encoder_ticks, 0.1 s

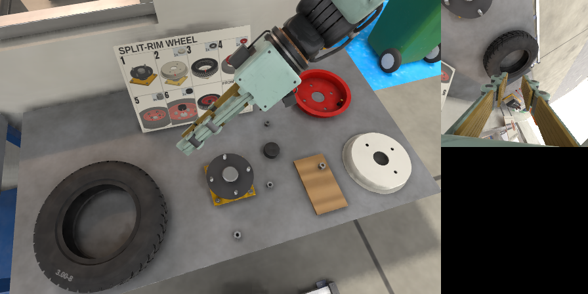R joints 31 41 110 50 66 74, 678 -113 1120, 7 77 -64, -65 52 55, 34. Torso joints 241. Base. Camera 450 -39 1575, 35 -23 -91, -52 -85 1
2399,2518,3303,2612,2801,2888,34,241,0,0,2048

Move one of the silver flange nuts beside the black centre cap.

2342,2502,3257,2413,2823,3020,34,241,0,0,2048
